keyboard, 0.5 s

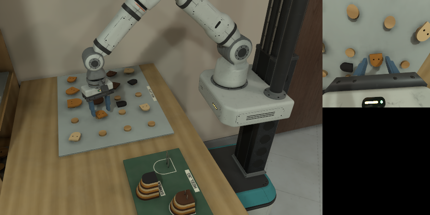R -242 667 918, 0 100 0, -81 0 -59, 53. Base. Camera 709, 0 58 81, 100 0 0

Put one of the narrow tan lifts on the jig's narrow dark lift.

> f10
